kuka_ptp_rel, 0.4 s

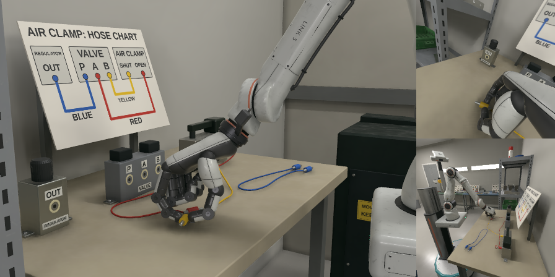R joints -5 10 138 107 19 -108, 531 140 9, -3 30 -95, 99 11 0, 0, tips 24 50 154, 26 81 156, 9 62 90, -14 59 81, -31 59 73. Torso joints 497. Base. Camera 190 891 338, 35 -92 -19, -93 -36 0

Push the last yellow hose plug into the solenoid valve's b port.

PTP_REL {A1 -0.46, A2 -3.63, A3 -0.75, A4 -18.91, A5 -2.69, A6 22.81}
GRIP(0.5)
SET_thumb({thumb_x 0.0, thumb_y 1.4, thumb_z -0.4})
SET_middle({middle_x 0.0, middle_y 2.3, middle_z -1.1})
SET_ring({ring_x -0.4, ring_y 2.0, ring_z -1.4})
SET_little({little_x -0.5, little_y 0.9, little_z -1.1})
